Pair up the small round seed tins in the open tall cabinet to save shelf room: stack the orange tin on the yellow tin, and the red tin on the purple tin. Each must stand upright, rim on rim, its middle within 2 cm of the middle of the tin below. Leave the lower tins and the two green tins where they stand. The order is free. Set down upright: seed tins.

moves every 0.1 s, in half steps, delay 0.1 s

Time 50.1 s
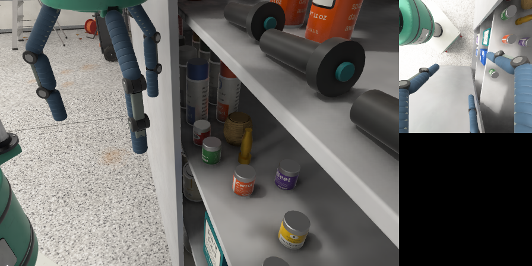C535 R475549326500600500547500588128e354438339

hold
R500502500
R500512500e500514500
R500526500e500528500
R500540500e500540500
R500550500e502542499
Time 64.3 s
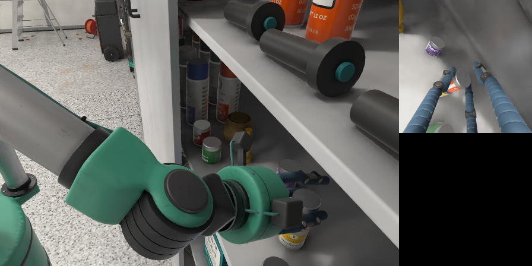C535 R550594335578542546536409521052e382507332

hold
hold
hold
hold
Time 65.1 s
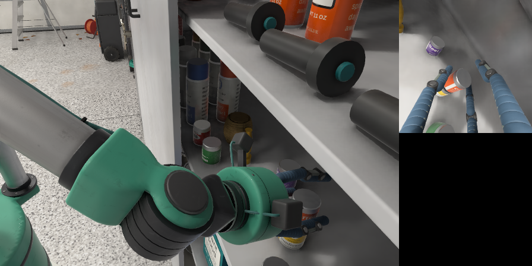C535 R550594335578542546536409521069e382507332

R469478487
R461468481
R462470480498498501500
R457470478498492501500
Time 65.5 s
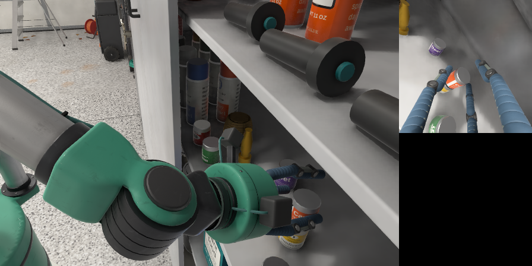C535 R545590333578542546536409521069e377506333

R452470482500486500500
R453482491501480502500
R454496507501474502500
R457504526501466502500
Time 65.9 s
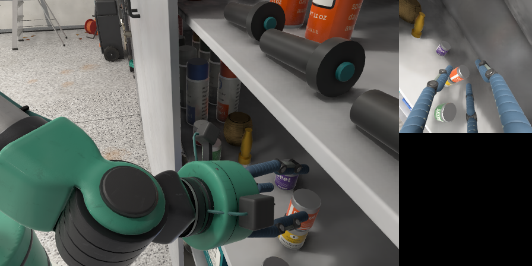C535 R536584330574542552534409524069e372503334

R457506541500460500500
R459508557500458500500
R459514568502458499500
R462516573503456501500
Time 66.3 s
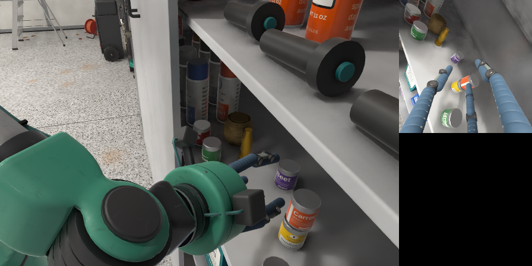C535 R527586337559542569527409532069e376503332

R466518576503456501500
R471516579503456501500
R470514585504456499500
R473514585503458501500
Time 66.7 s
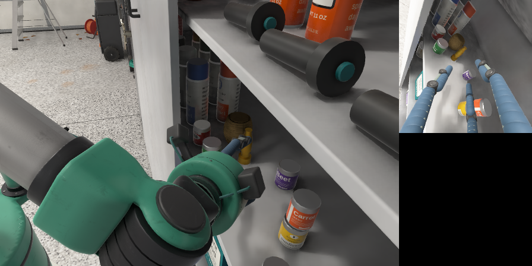C535 R520589353537541584516409537069e384504330

R471516589503458501500
R468514596502458499500
R467516599502458499500
R469514605500458500500e553518515
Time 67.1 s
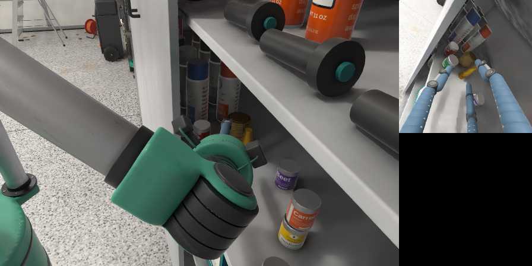C535 R514592371511540591505408540069e394506330

R472516603500462500500e551522522
R478514589500470500500
R484510569500478500500
R492506539
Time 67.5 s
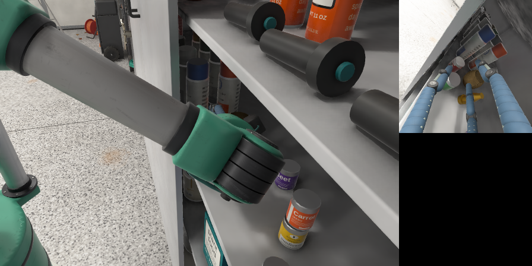C535 R508595391488541591494409540069e403510334

R498502516501496502500
hold
R502502499500500500500
R498502501
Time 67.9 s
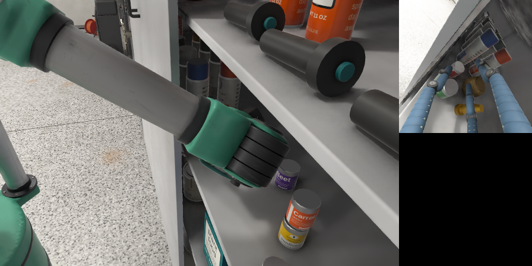C535 R508595396483540590493409540069e405510336

R497502517500496500500
R492506534500492500500
R488514547499490498500
R485520549499490498500
